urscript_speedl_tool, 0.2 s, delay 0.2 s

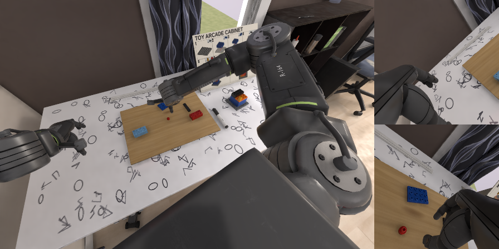R -72 489 443, 0 100 -1, -8 1 100, 18, tips 13 19 104, 13 61 105, 5 37 62, -9 34 56, -17 33 50. L -334 384 216, -7 99 16, 39 17 -90, 81, tips 12 8 104, 20 -86 105, 5 -87 105, -9 -34 55, -18 -33 50. Base. Head -33 55. Camera 1288, 0 82 58, 100 0 0

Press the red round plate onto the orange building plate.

speedl(in_tool([0.006, 0.002, 0.070, 0.00, 0.00, 0.00]), a=5) # right
rq_move(199) # right
set_thumb([0.000, 0.000, 0.000]) # right
set_index([0.000, 0.000, 0.000]) # right
set_middle([0.000, 0.000, 0.000]) # right
set_ring([0.000, 0.000, 0.000]) # right
set_little([0.000, 0.000, 0.000]) # right
speedl(in_tool([0.000, 0.000, 0.000, 0.00, 0.00, 0.00]), a=5) # left
rq_move(0) # left
set_thumb([0.000, 0.000, 0.000]) # left
set_index([0.000, 0.000, 0.000]) # left
set_middle([0.000, 0.000, 0.000]) # left
set_ring([0.000, 0.000, 0.000]) # left
set_little([0.000, 0.000, 0.000]) # left
set_base([0.000, 0.000, 0.00])
set_head([0.00, 0.00])
